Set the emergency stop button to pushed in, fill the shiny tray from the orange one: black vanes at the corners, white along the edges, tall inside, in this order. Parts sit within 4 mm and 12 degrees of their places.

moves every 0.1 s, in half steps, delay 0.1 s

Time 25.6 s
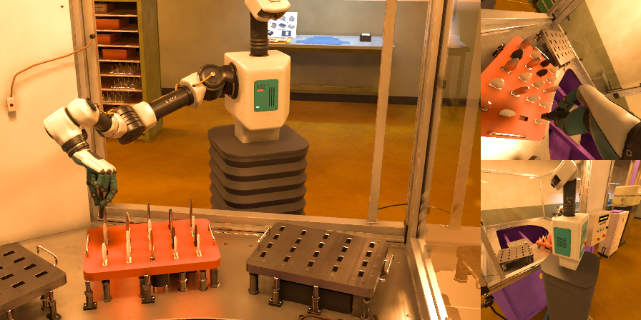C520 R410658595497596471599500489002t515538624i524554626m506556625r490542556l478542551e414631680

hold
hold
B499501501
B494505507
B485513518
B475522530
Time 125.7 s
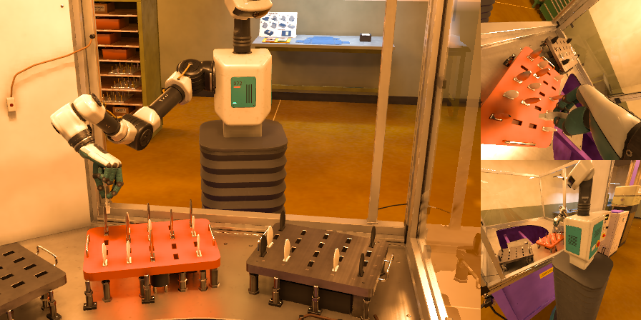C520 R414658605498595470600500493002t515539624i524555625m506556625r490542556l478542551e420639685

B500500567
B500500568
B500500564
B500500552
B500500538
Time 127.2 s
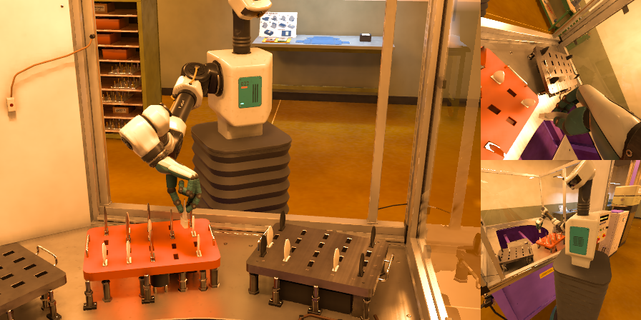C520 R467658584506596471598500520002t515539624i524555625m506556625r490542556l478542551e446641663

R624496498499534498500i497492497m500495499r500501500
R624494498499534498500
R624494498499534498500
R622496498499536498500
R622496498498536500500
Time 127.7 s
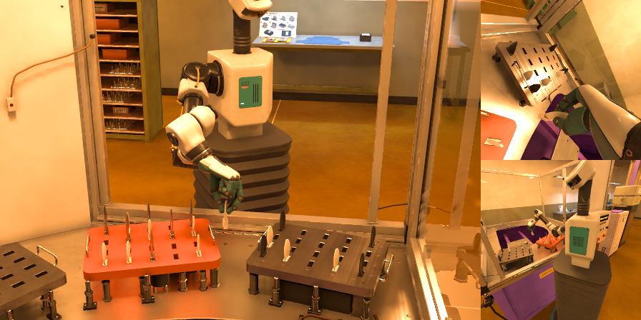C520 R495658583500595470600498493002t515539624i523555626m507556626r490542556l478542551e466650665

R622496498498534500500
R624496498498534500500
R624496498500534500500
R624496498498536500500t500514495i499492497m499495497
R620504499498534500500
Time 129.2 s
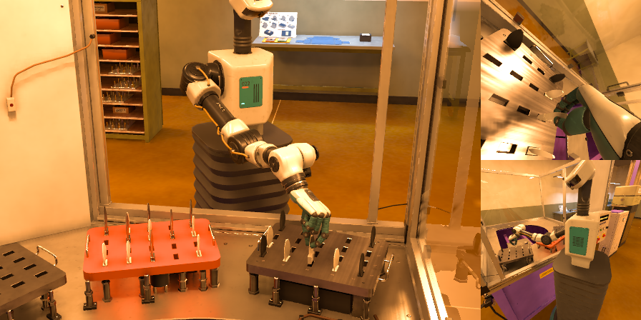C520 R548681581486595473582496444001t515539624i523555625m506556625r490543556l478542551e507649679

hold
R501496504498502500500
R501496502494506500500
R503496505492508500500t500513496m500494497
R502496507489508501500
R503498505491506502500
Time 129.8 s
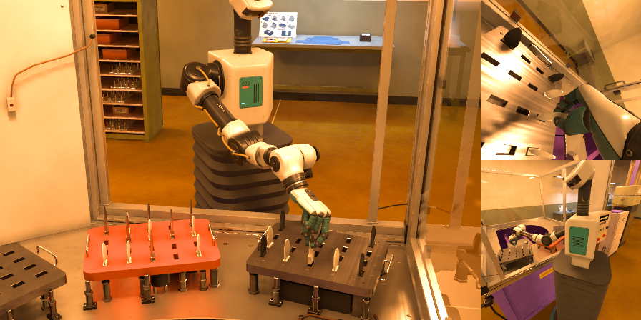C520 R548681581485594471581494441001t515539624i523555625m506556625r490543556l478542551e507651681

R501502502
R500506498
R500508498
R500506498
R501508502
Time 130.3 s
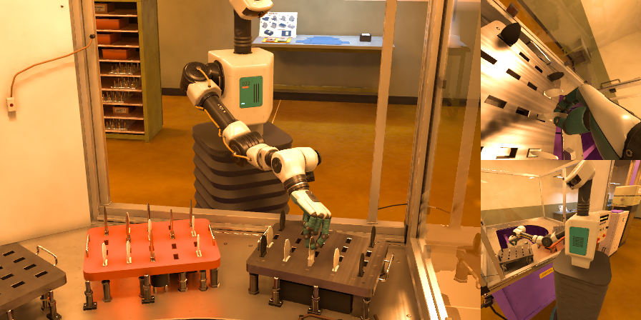C520 R548682581484593467579492439001t515539624i523555625m506556625r490543556l478542551e508652682

hold
hold
R500508502
hold
hold
R501496504
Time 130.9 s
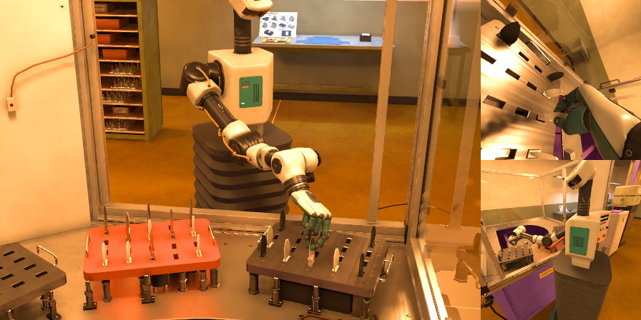C520 R548683580484593467579492439001t515539624i523554625m506556625r490543556l478542551e508652682

R501486504500500500500
R502484507
R503484511
R503490513
hold
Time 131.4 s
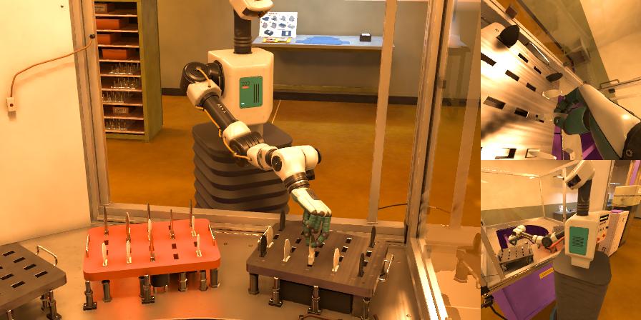C520 R548681581484593467579492439001t515539625i523554625m506556625r490543556l478542551e508652682

hold
hold
hold
R500496500504506501500
R500496498508510502500
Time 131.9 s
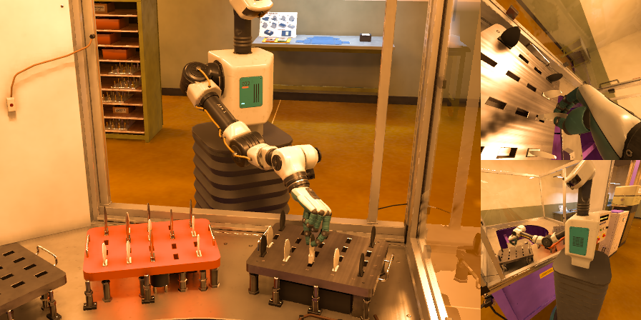C520 R548681582484593467579492439001t515539625i523554625m506556625r490543556l478542551e508652683

R500500498506510501500
R500506498
R500510498
R500508498
R500506500
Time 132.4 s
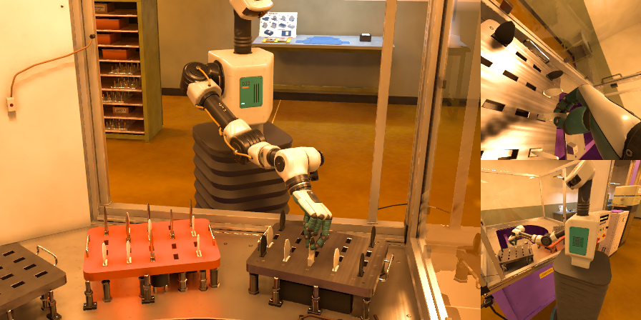C520 R548683580481594471576495435001t515539625i523554625m506556625r490543556l478542551e509650681

R501504502
Rt501513495i499494498m499493497
hold
hold
R501508504
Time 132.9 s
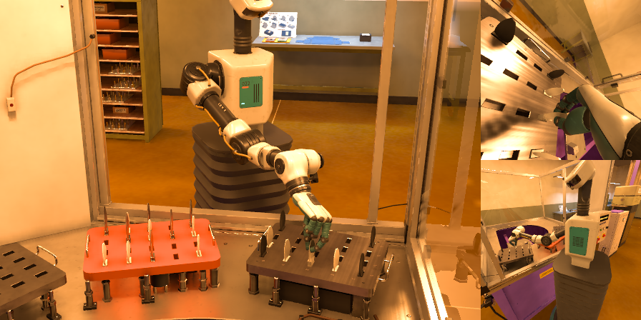C520 R548684580482594471576495435001t515539624i523555626m506556625r490543556l478542551e508650681

R501518504
R501520504
R501508502
R501502502
hold
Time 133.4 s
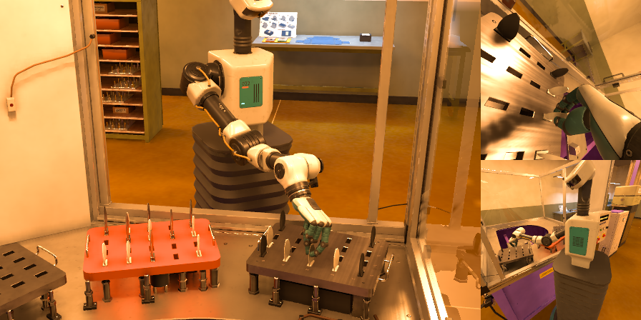C520 R548687580482594471576495435001t515539624i523555626m506556625r490543556l478542551e508651681

hold
Rt500506498i500497499m500496498
R502496500t500501500i500500501m500499500
R502494500t500498500i500502500m500502500
R502490500t500496500i500504500m500505500
R502472500t500490500i501511499m500511500r500499502l500499501
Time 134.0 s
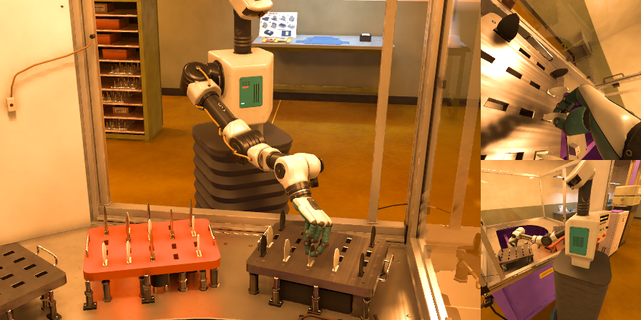C520 R548687580482594471576495435005t515537625i523556626m506557626r490543556l478542551e508650681

R500448502t500488500i500512500m500510500r500497503l501497503
R489418503500498500500t500492500i500509500r500498506l500499504
R469404507500496500500i500503500m500502500r500499504l500499503
R433422506500490500500r500500503l501500506
R397460507502486500500r500500502
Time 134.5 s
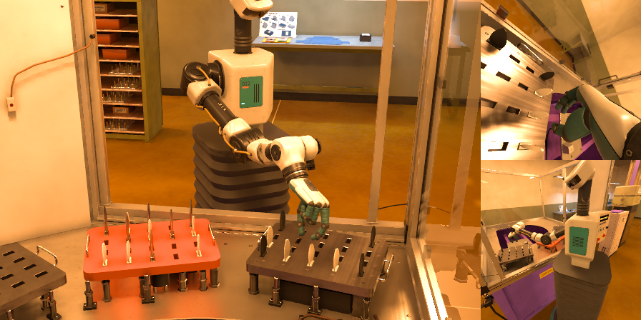C520 R544672580482594471577494436026t515526625i524567626m506568626r490540561l478540555e508648680

R375490506503482503500r500500502
R372498507504482501500r500500502
R370498507504482501500r500500502
R372498507502482500500r500500502
R374498508501482502500r500500502
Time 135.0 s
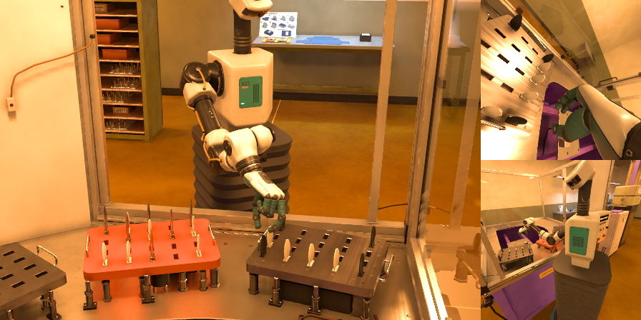C520 R515669581486594470585496448026t515526625i524567626m506568626r490540565l479539559e490658676

R374498510503482503500
R374496508504482501500
R372496507504480501500
R372498507502482500500
R372496507502482500500
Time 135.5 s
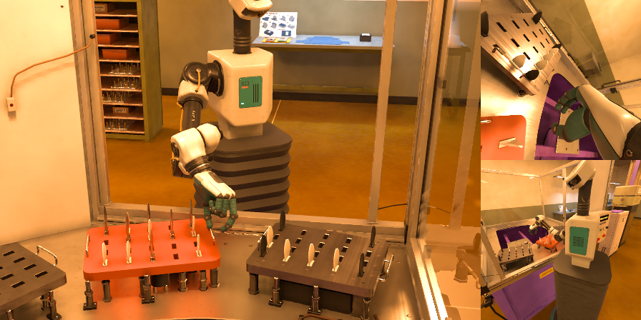C520 R484669582490595469593498462026t515526625i524567626m506568626r490540566l479539559e462661673

R376496508502482500500
R376496508502482500500
R374496508502482500500
R375496506504482501500
R377496506504482501500
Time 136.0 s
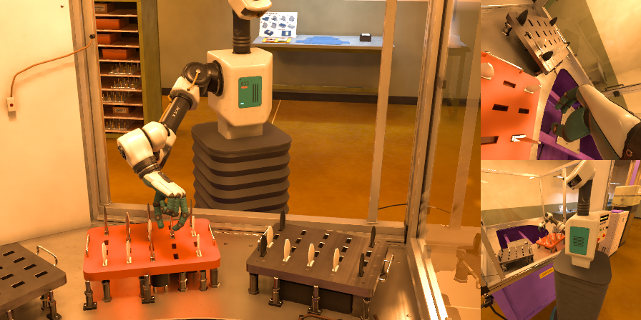C520 R453669583494595469597499477026t515526625i524567626m506568626r490540566l479539559e434653674

R381496507502482500500
R403496509500486500500
R432494508500490500500
R466496506
hold
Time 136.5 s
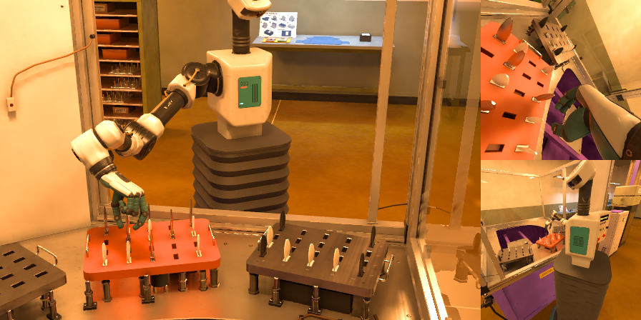C520 R429669584498595470599499489026t515526625i524567626m506567626r490540566l479539559e423642673

hold
hold
R501496504
R501500504t500506500i500494500m500495500
R499518504
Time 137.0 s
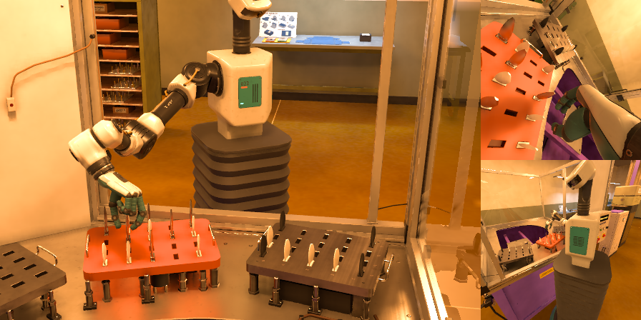C520 R428669584497595470599499489026t515526625i524567626m506567626r490540566l479539559e423641672

R501540502i500494500m500494500
R501572502t500505500i500494500m500494500
R503594505t500505500i500494500m500494500
R503584505500500502500t500505500i500494500m500494500
R501554504t500505500i500494500m500494500
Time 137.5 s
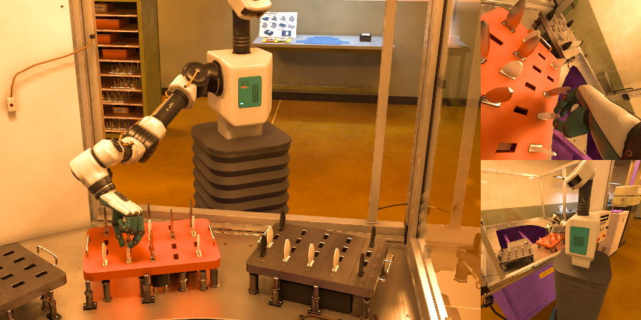C520 R428685584497596471599499489008t515535625i524557626m506558626r490540566l479539559e425644673

R501522502t500505500i500494500m500494500
Rt501503499i499497499m500498499
Rt502509497i498496498m500497498r500500499l500500499
R501498504t502515494i498494496m500495496r500500497l500500497
Rt503517494m500494497
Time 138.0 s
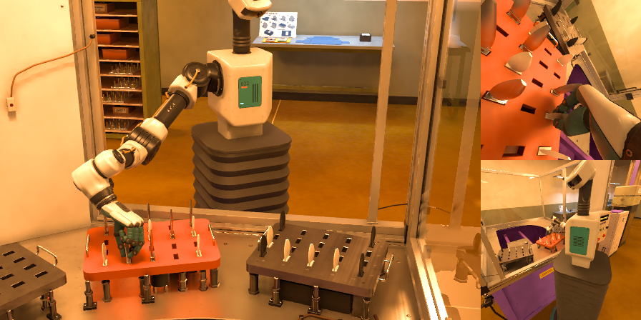C520 R428690584497595470599500489003t514536625i523552626m506554626r490540566l479540559e426646674

Rr500500497
Rt503514495i498493497m499494497r500500497l501501498
Rl501501498
Rr500500497l501501498
Rr500500497l500500498
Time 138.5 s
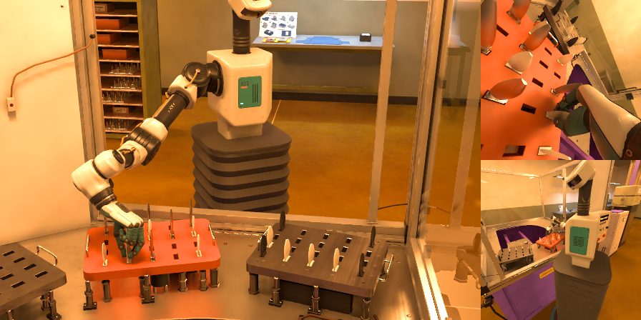C520 R428690583497595470599500489002t515538624i524555626m506555625r490540561l479540555e426647674

R501490504
R501482504r500501497l500500498
R503468505
R503452505
R503426505t502513495r500501499l500501499
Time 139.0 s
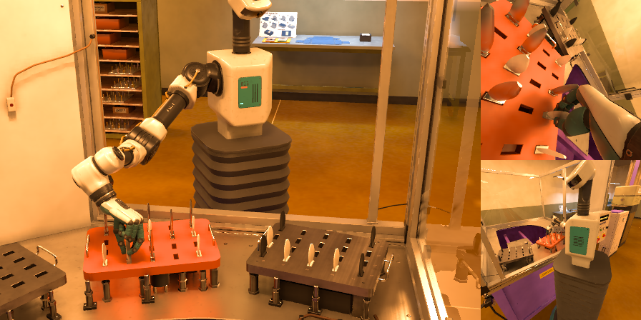C520 R428687584496595470599500489002t515538624i524555626m506555625r490541557l479541552e425646674

R501400504
R501384504
R503390505i498491497r499501499
R503410503
R501438502
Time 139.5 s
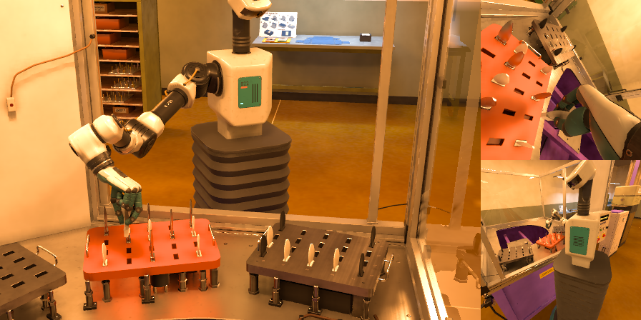C520 R428664584496595470599500489002t515538624i524554626m506555625r490542556l478542551e423640672

R501464504
hold
hold
hold
hold
hold
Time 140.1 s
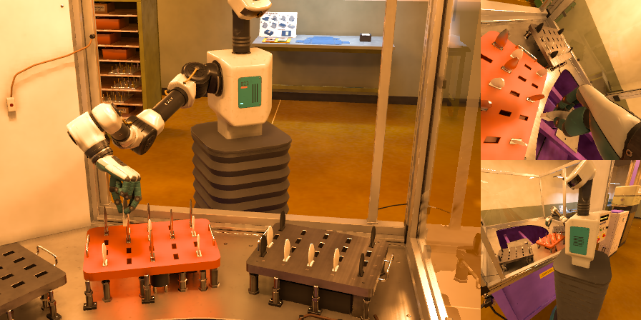C520 R428658584497595470599500489002t515538624i524554626m506555625r490542556l478542551e424636670

hold
R505496503
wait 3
B500501501
B501509507
B503523518
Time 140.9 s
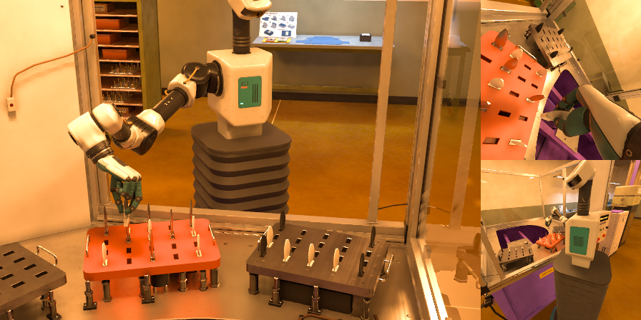C520 R429658583497595470599500489002t515538624i524554626m506555625r490542556l478542551e424636670

B505539529
B506549537
B507555540
B507553539
B506545533
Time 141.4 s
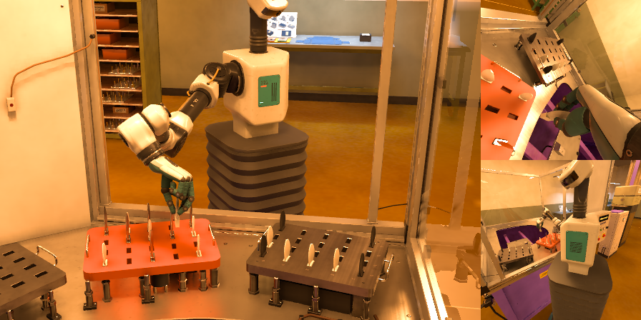C520 R468658582500595470600500500002t515538624i524554626m506555625r490542556l478542551e453637668

B504531524
B501514511
R484500500
hold
hold
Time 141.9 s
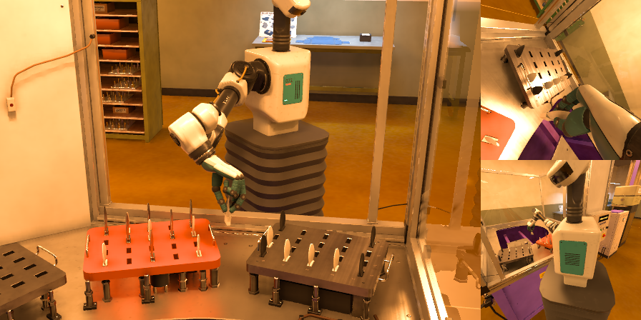C520 R493658584501595470600501507002t515538624i524554626m506555625r490542556l478542551e473636668

hold
hold
hold
hold
hold
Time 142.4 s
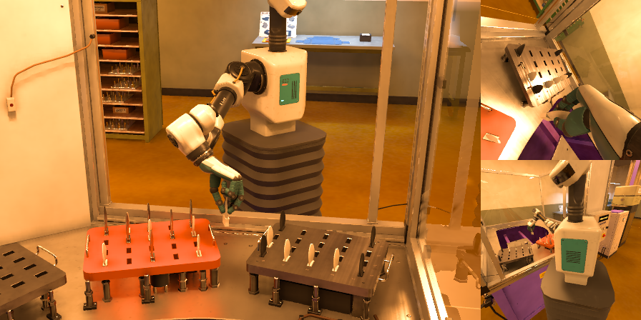C520 R493658583502595470600500507002t515538624i524554626m506555625r490542556l478542551e473637667

hold
hold
R523496508500504500500
R549494510500508500500
R583496515500516500500
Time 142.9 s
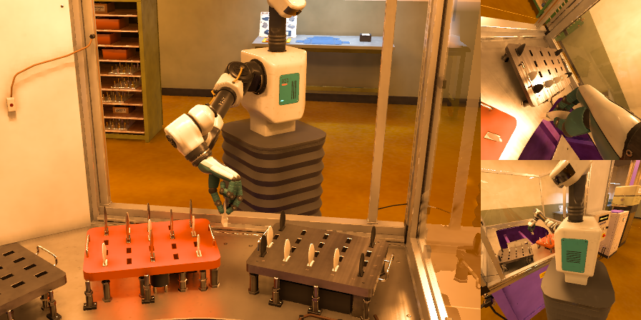C520 R493658583502595470600500506002t515538624i524554626m506555625r490542556l478542551e473637668

R605496516498520500500
R619498518499524498500
R624496517499524498500
R624494517499524498500t502513496i498491496r500501500l500500499
R624496517499524498500
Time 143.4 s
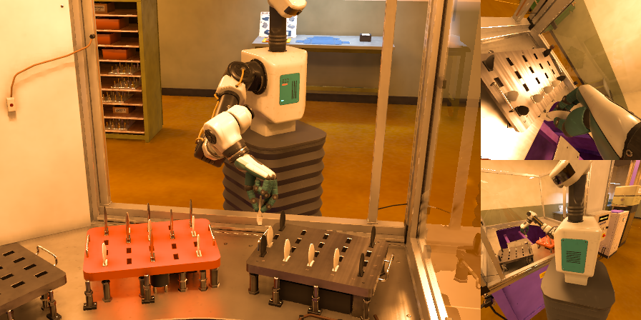C520 R518658586497595470599499489002t515538624i524554626m506555625r490542556l478542551e483648670

R622496516499524498500
R624496517499524498500
R624494517498524500500
R622494516498524500500
R622496516500524500500
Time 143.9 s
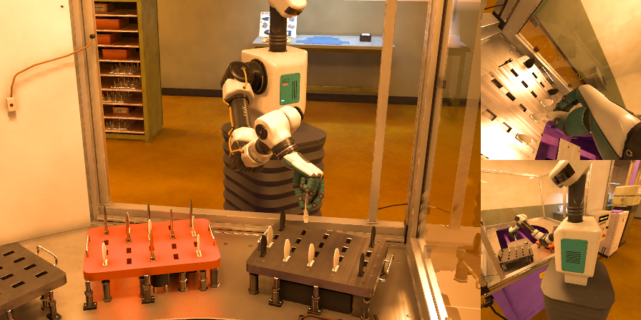C520 R548658589493595470595497469002t514537624i524554625m506555625r490543556l478542551e511655673

R622496516500524498500
R622498516499524498500
R620504516498524500500
R604528514498520500500
R583552513498516500500
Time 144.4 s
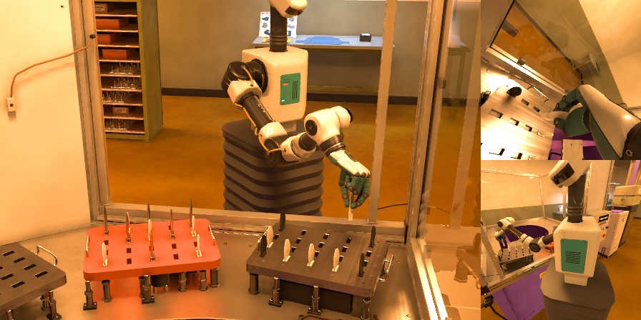C520 R577659593488596473587496450002t514537624i524554625m506555625r490543556l478542551e538651680

R548580508498510500500
R519588505
R503582503
R500558502
R499530504
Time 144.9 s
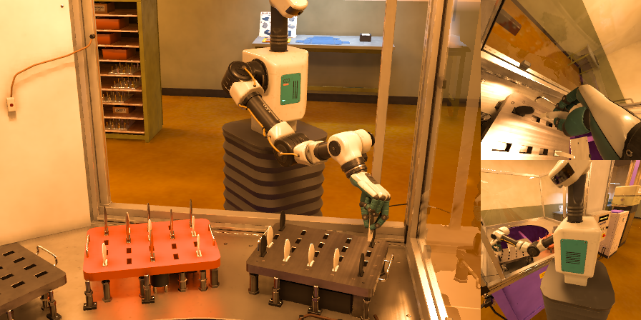C520 R589677594486595473582496443002t514537624i524554625m506555625r490543556l478542551e543655687

hold
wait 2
R501496502
hold
hold
R500504500496504501500
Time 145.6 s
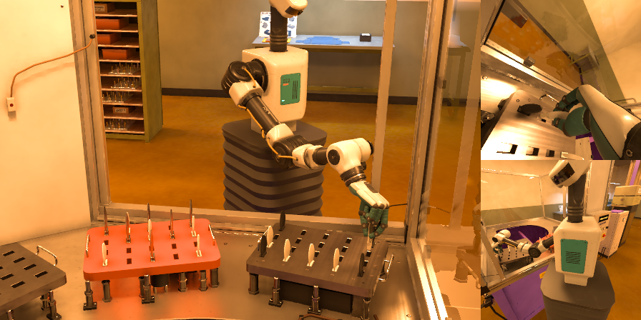C520 R589681594486595473582496444002t514537624i524553625m506555625r490543556l478542551e543657688

R499512498493508502500
R500518500
R500514500498504501500
R500510498
R500508498
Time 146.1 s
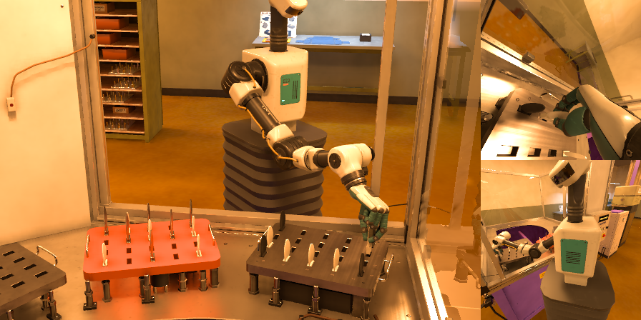C520 R588684593484594471580495441002t514537624i524553625m506555625r490543556l478542551e543658689

R500506500
R501504502
hold
hold
hold
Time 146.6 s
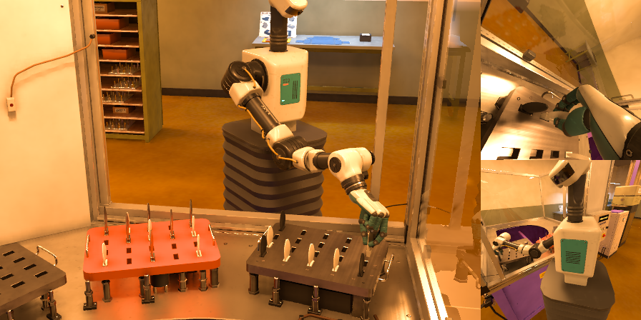C520 R588687592484594471580495440002t514537624i524553625m506555625r490543556l478542551e543658689

R501506504t504513495i497491496
R501516504
R501520504
R499510504
R499502504
hold
